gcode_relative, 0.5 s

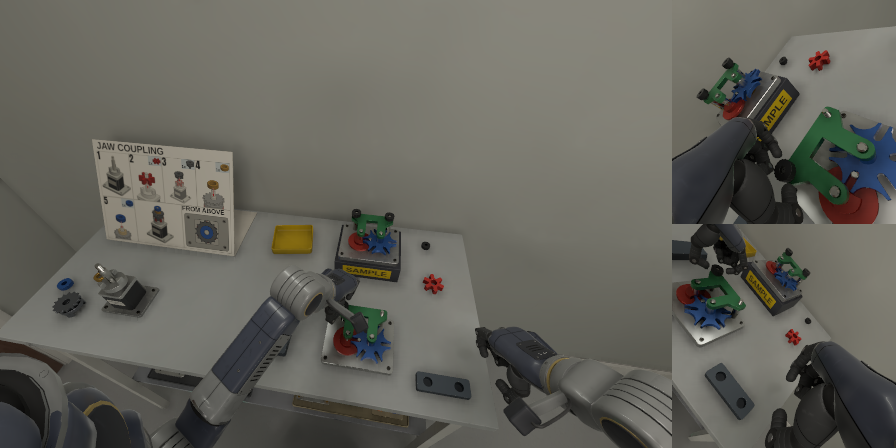R 323 -227 143, 0 0 -100, 94 34 0, 21, tips 16 21 107, 17 72 108, 6 44 74, -10 40 66, -21 39 60. L 440 51 69, -1 0 -100, -91 42 1, 20, tips 17 -22 106, 17 -71 107, 6 -43 74, -10 -40 66, -21 -39 60. Base. Camera 112 12 685, 69 11 -72, 16 -99 0

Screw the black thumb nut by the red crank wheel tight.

T1 G91 G1 X0.0 Y0.0 Z0.0 A0.0 B0.0 C0.0 S21.7
T2 G91 G1 X0.0 Y0.0 Z0.0 A0.0 B0.0 C0.0 S0.0
T2 M100 (thumb) 0.8 -10.3 0.1
T2 M100 (index) 1.5 11.1 -0.4
